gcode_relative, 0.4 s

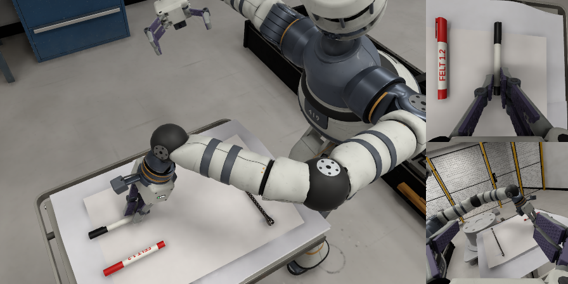R 361 -204 1047, 28 96 -7, 91 -29 -31, 120. L 607 29 815, 37 -15 -92, -1 -99 16, 12. Camera 673 486 1512, -33 -59 -74, -87 50 -1

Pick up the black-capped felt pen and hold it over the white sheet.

T2 G91 G1 X-0.2 Y-0.2 Z16.3 A0.0 B0.0 C0.0 S9.3
